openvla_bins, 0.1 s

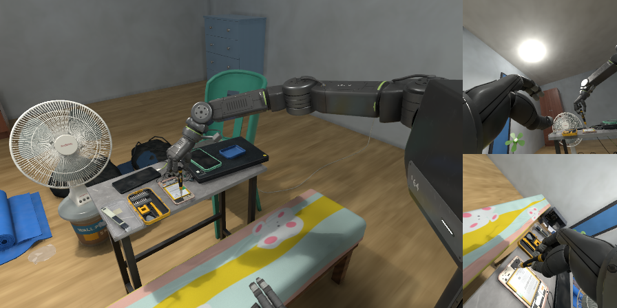R -160 62 892, -8 86 51, -73 30 -61, 5, tips 12 31 104, 20 48 105, 5 49 105, -8 36 46, -19 35 42. L 60 262 530, -43 -28 86, 43 77 47, 41, tips 12 -13 105, 20 -66 106, 5 -66 105, -8 -34 55, -18 -33 50. Camera 602, 0 -87 -50

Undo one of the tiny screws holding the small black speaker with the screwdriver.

128 126 127 128 141 135 0 128 128 128 128 128 128 128 128 128 128 128 128 128 128 128 128 128 128 128 128 128 129 128 128 128 128 128 128 128 128 128 128 128 128 128 128 128
